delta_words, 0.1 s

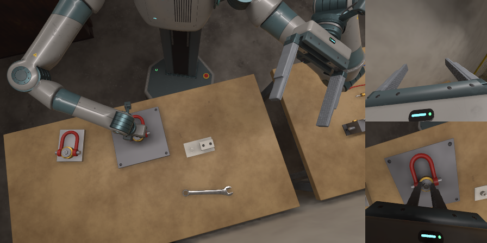R -214 1045 171, 0 100 0, 99 0 -15, 30. L 244 458 130, -36 7 -93, -86 -40 30, 128. Camera 1976, 0 98 22, 100 0 0

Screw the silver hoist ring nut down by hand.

R right 1 ccw 28 L right 0 tipaway 0
